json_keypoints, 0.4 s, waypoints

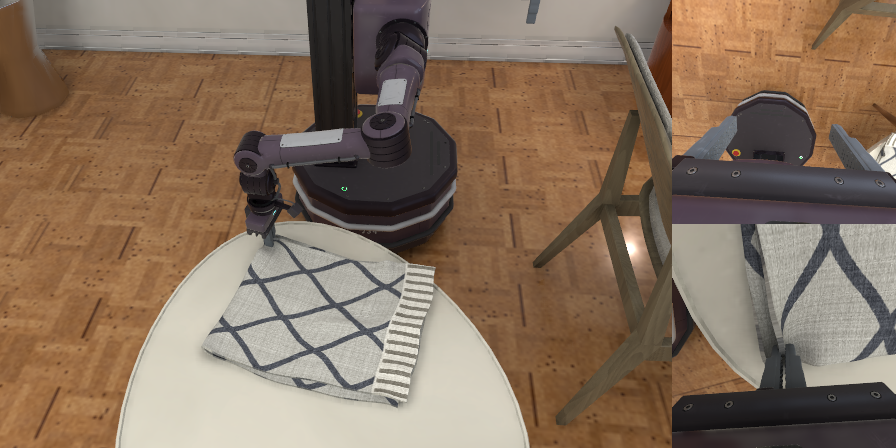R -225 -512 378, 1 5 -100, -25 -97 -5, 3. L 372 -49 765, 0 0 -100, 0 -100 0, 110. Camera 86 -1522 1489, -10 69 -71, 99 11 -3
{"right": {"points": [-226.3, -517.7, 497.6, -222.3, -501.0, 378.3, -228.0, -523.4, 377.2]}, "left": {"points": [372.4, -49.0, 885.3, 372.1, -113.7, 765.1, 372.1, 16.3, 765.4]}}

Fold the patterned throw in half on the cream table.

{"right": {"points": [-220.4, -477.4, 496.7, -216.7, -462.0, 377.3, -221.6, -481.3, 376.3]}, "left": {"points": [372.3, -49.2, 885.2, 372.2, -113.8, 765.0, 372.2, 16.2, 765.4]}}
